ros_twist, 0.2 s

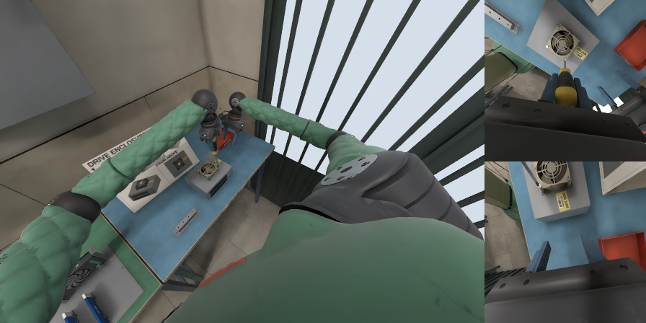R 684 -402 164, -12 41 -91, 96 28 0, 60. L 608 -271 262, 0 0 -100, 63 -78 0, 29. Base. Head -38 50. Camera 126 -56 773, 50 -39 -77, -62 -79 0

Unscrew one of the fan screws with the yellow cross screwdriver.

right_twist: {linear: {x: 0.000, y: 0.000, z: 0.000}, angular: {x: 0.00, y: 0.00, z: 0.00}}
right_gripper: {position: 0.060}
left_twist: {linear: {x: -0.002, y: -0.008, z: 0.004}, angular: {x: 0.01, y: 0.00, z: -0.86}}
left_gripper: {position: 0.000}
cmd_vel: {linear: {x: 0.000, y: 0.000}, angular: {z: 0.00}}
head: {pan: 0.00, tilt: 0.00}
